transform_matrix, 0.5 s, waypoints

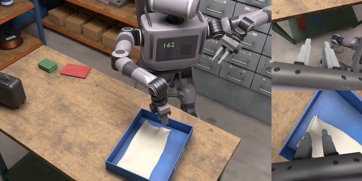R 587 -178 99, -2 17 -98, 98 17 1, 27. L 334 155 199, 22 -60 -77, -94 -34 -1, 29. Camera 1512 -472 1146, -73 13 -67, 17 99 1
right matrix: -0.172 0.985 -0.020 0.587 0.969 0.173 0.175 -0.178 0.176 0.010 -0.984 0.099; gripper: 0.027
left matrix: 0.254 -0.942 0.220 0.334 -0.728 -0.336 -0.598 0.155 0.637 -0.009 -0.771 0.199; gripper: 0.029

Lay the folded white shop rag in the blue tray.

right matrix: -0.205 0.978 -0.029 0.580 0.966 0.207 0.152 -0.152 0.154 0.003 -0.988 0.112; gripper: 0.052
